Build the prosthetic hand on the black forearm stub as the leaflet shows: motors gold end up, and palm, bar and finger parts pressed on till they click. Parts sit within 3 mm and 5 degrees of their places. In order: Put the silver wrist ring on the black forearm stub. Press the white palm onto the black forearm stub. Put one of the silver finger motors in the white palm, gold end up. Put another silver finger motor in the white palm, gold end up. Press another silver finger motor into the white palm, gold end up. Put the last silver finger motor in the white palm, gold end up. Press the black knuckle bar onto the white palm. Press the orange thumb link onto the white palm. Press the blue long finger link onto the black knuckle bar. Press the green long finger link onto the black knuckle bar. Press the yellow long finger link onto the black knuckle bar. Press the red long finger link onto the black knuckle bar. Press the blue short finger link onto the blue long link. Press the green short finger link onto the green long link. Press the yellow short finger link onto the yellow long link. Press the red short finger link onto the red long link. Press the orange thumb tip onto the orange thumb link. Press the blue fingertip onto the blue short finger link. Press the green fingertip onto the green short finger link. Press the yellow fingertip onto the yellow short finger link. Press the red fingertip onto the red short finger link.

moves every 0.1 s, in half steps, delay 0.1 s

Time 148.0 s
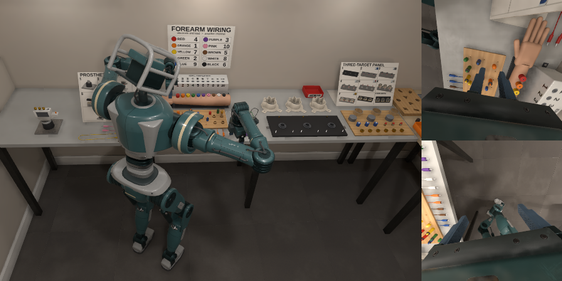C545 R550780532500600500530500405110e567730459 L460791635500600499494501600030e386733622

L579530509
L571528506500502500500
L558524505
L542516503
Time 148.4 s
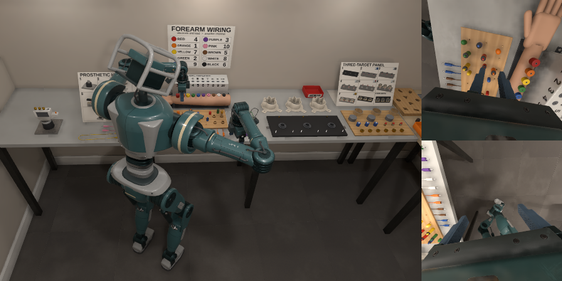C545 R550780532500600501530500405110e567730459 L477797637500600499495501600030e404736621

L523508503
hold
hold
hold
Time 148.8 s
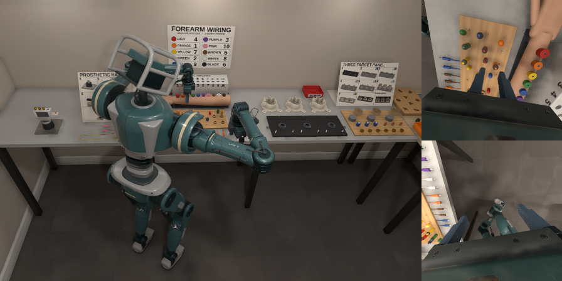C545 R550780532500600501530500405110e567730459 L483799637500600499495501600030e410738620

B501498500
B503495500
L500500500 B506490500
B509484500
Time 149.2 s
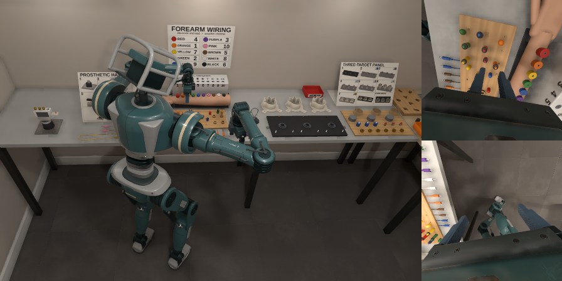C545 R551780532500600501530500405110e568730460 L484799637500600500495501600030e411738620

B511478500
B514474500
B516470500
B518467500
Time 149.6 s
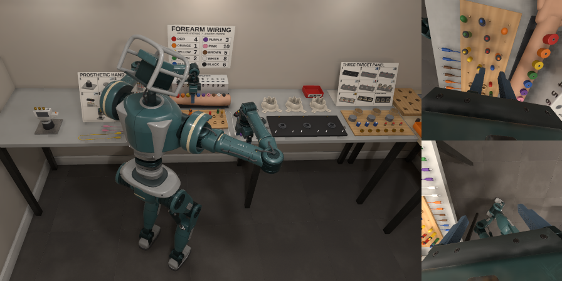C545 R560780532500600501530500405110e578730460 L493799638500600500495500600030e421738621

B519465500
B519464501
B519463501
B520463500
